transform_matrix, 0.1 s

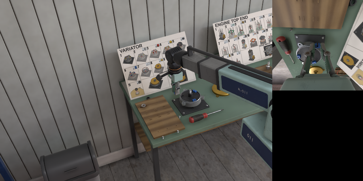R 186 -636 83, 0 0 -100, 7 -100 0, 17. Base. Camera 714 546 1120, -20 -76 -62, -94 33 -11
matrix: 0.998 0.067 -0.001 0.186 0.067 -0.998 0.001 -0.636 -0.001 -0.001 -1.000 0.083; gripper: 0.017
base: 0.000 0.000 0.000

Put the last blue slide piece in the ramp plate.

matrix: 0.916 -0.401 0.000 0.163 -0.401 -0.916 0.002 -0.625 -0.001 -0.001 -1.000 0.085; gripper: 0.009
